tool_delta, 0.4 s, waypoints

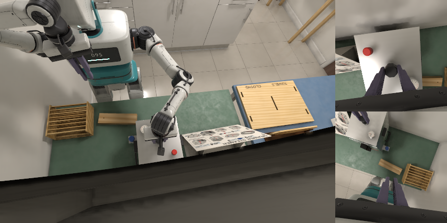R -279 556 377, 6 100 -7, -95 3 -32, 12. L 17 764 170, 0 100 0, -99 0 -17, 39. Base. Camera 1056, 7 92 39, 100 -8 0

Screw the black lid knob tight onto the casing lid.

L500500500500500523492
